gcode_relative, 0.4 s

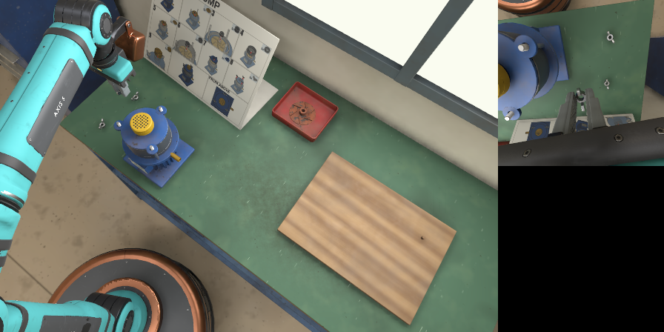R 622 62 188, 0 1 -100, 25 97 1, 15. Camera 226 -367 922, 36 8 -93, 27 -96 2

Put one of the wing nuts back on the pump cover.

G91 G1 X-15.6 Y-79.4 Z11.8 A-0.1 B0.0 C7.5 S0.3
